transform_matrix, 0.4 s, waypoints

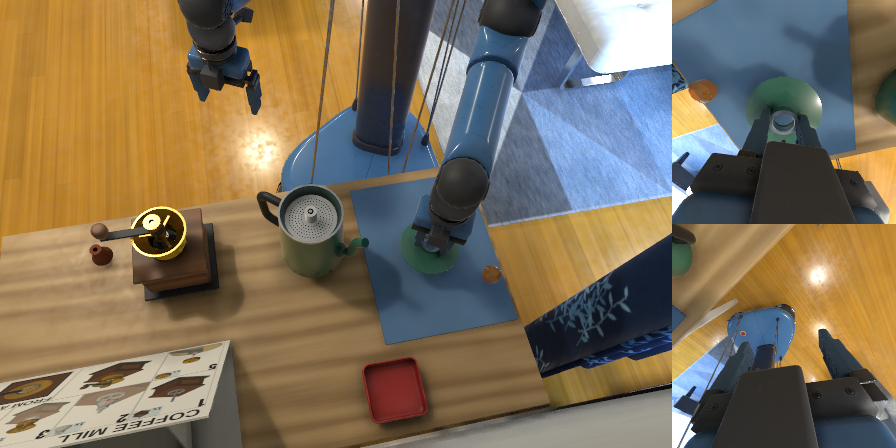R 358 -243 968, 0 0 -100, 0 -100 0, 94. L 491 196 871, 0 0 -100, -5 -100 0, 39. Base. Camera 897 102 1739, -41 -9 -91, -28 96 2
right matrix: 1.000 -0.004 0.002 0.358 -0.004 -1.000 -0.001 -0.243 0.002 0.001 -1.000 0.968; gripper: 0.094
left matrix: 0.999 -0.054 0.001 0.491 -0.054 -0.999 0.000 0.196 0.001 0.000 -1.000 0.871; gripper: 0.039
base: 0.000 0.000 0.000

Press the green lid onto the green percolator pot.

right matrix: 1.000 -0.004 0.003 0.358 -0.004 -1.000 -0.001 -0.243 0.003 0.001 -1.000 0.969
left matrix: 0.979 -0.205 0.024 0.510 -0.205 -0.979 -0.004 0.171 0.024 -0.001 -1.000 0.979; gripper: 0.029
